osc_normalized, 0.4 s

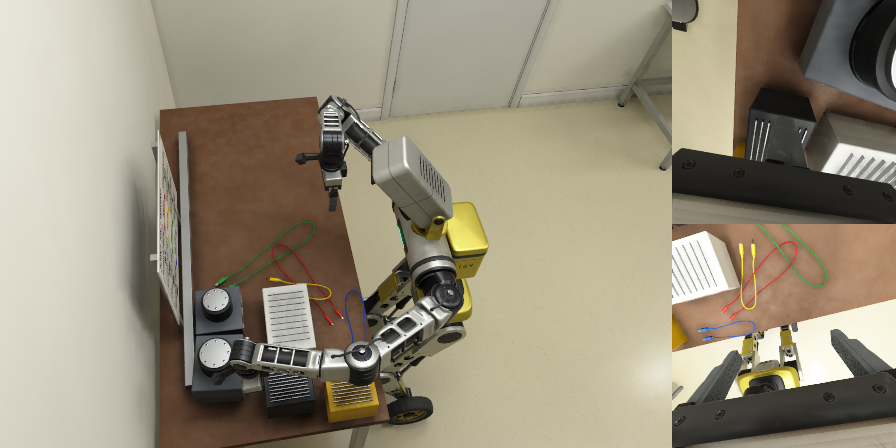R 301 -161 378, 0 0 -100, 0 -100 0, 110. L 562 307 154, -10 0 -99, 2 -100 0, 0. Base. Camera 508 894 1704, -13 -57 -81, -99 16 5

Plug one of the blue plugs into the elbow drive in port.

[0.000, 0.000, 0.000, 0.000, 0.000, 0.000, -1.00, -0.009, -0.012, -0.297, 0.000, 0.000, 0.000, 1.00, 0.000, 0.000, 0.000]
